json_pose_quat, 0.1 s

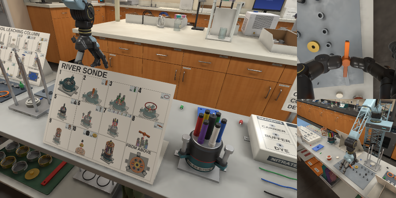R 856 -21 121, 0 0 -100, 90 -44 0, 12, tips 0 -20 157, 30 95 176, 0 16 159, -30 95 176. Base. Camera 3 -413 480, 86 6 -51, 11 -99 6
{"arm": {"position": [0.856, -0.021, 0.121], "rotation": [0.000, 0.849, 0.528, 0.000], "gripper": 0.012, "thumb": [0.000, -0.020, 0.157], "index": [0.030, 0.095, 0.176], "middle": [0.000, 0.016, 0.159], "ring": [-0.030, 0.095, 0.176]}, "base": [0.000, 0.000, 0.000]}

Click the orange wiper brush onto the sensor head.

{"arm": {"position": [0.840, -0.055, 0.130], "rotation": [0.002, 0.848, 0.530, -0.001], "gripper": 0.000, "thumb": [0.000, -0.014, 0.154], "middle": [0.000, 0.006, 0.154]}}
